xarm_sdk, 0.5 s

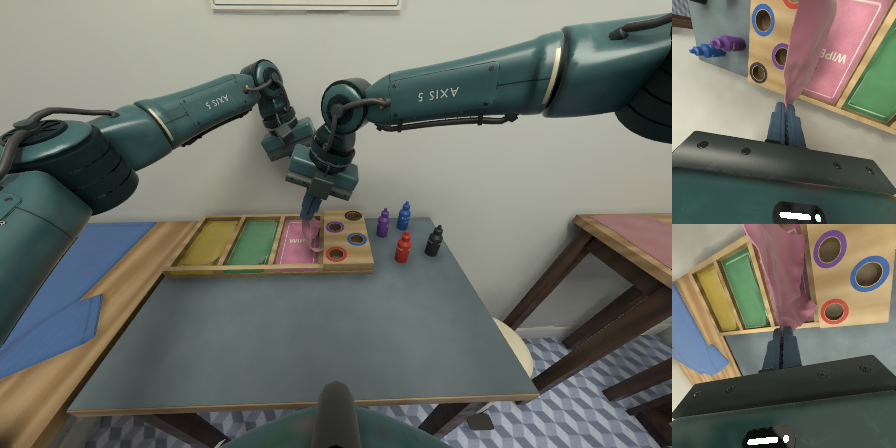R 481 56 149, 15 36 -92, 2 -93 -36, 2. L 619 66 160, 8 -34 -94, -2 94 -35, 2. Base. Head 0 37. Camera 116 0 397, 80 0 -60, 0 -100 0
right.set_servo_cartesian([480.7, 56.2, 149.4, -158.8, -8.4, -2.1])
right.set_gripper_position(15)
left.set_servo_cartesian([619.4, 65.7, 159.8, -159.6, 4.1, -177.4])
left.set_gripper_position(14)
base.move(0.0, 0.0, 0.0)
head.move(0.0, 37.2)

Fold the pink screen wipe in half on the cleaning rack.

right.set_servo_cartesian([481.4, 75.0, 131.1, -158.6, -8.4, -2.2])
right.set_gripper_position(0)
left.set_servo_cartesian([619.5, 84.2, 141.7, -159.5, 4.1, -177.4])
left.set_gripper_position(0)
